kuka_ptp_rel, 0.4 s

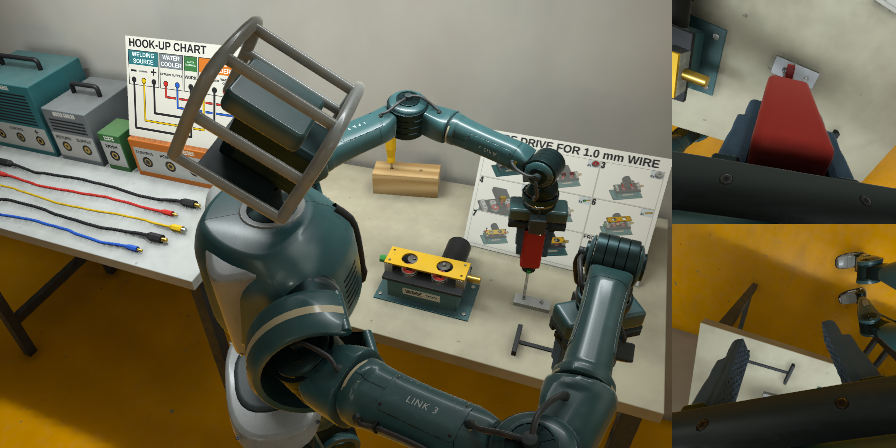R joints 112 52 -100 104 -75 94 -38, 442 -241 302, 0 0 -100, -100 1 0, 69. L joints 94 26 -102 75 -84 81 -67, 552 138 175, 1 0 -100, 91 -42 1, 42. Torso joints 486. Base. Camera 42 -719 1045, 9 77 -63, 98 -18 -8

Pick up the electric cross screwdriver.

L: GRIP(24.9)
